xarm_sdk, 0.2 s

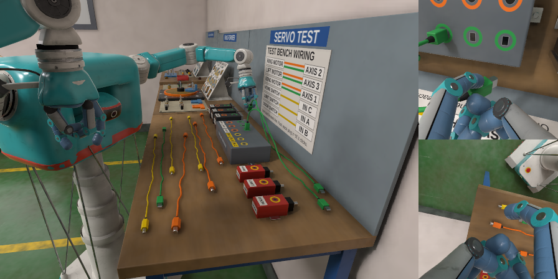R 377 -302 1086, 0 0 -100, 0 100 0, 0, tips 0 26 78, 32 0 123, 0 32 123, 15 0 92. L 481 502 973, 21 -17 -96, -96 17 -24, 0, tips 0 -26 79, 16 0 126, 0 -21 127, 15 0 93. Base. Camera 721 -563 1256, -35 85 -39, 93 38 0
right.set_servo_cartesian([376.5, -302.3, 1086.0, 180.0, -0.1, -180.0])
right.set_gripper_position(0)
right.move_thumb(0.0, 26.2, 78.5)
right.move_index(32.2, 0.0, 123.5)
right.move_middle(0.0, 32.2, 123.5)
right.move_ring(14.7, 0.0, 92.2)
left.set_servo_cartesian([480.7, 502.4, 973.1, -166.1, -7.0, -102.1])
left.set_gripper_position(0)
left.move_thumb(0.0, -25.7, 78.7)
left.move_index(15.8, 0.0, 125.6)
left.move_middle(0.0, -20.9, 127.1)
left.move_ring(14.8, 0.0, 92.8)
base.move(0.0, 0.0, 0.0)

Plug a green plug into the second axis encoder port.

right.set_servo_cartesian([376.6, -302.5, 1086.2, 180.0, 0.0, -180.0])
right.move_thumb(0.0, 22.9, 84.4)
right.move_index(31.8, 0.0, 123.4)
right.move_middle(0.0, 31.8, 123.4)
right.move_ring(17.9, 0.0, 83.9)
left.set_servo_cartesian([477.3, 491.9, 969.7, -160.8, -11.9, -102.9])
left.move_thumb(0.0, -23.4, 84.6)
left.move_index(2.7, 0.0, 119.9)
left.move_middle(0.0, -6.4, 121.9)
left.move_ring(17.8, 0.0, 83.8)
